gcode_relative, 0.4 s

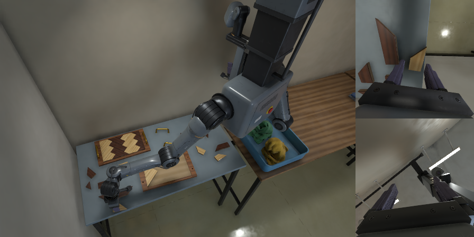R 267 -229 557, 17 13 98, -8 99 -12, 94. L 203 713 48, 0 -1 -100, -88 48 -1, 52. Camera -336 798 1305, 48 -46 -75, -66 -75 4

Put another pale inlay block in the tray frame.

T2 G91 G1 X0.0 Y5.8 Z-13.4 A0.2 B0.3 C0.4 S52.3
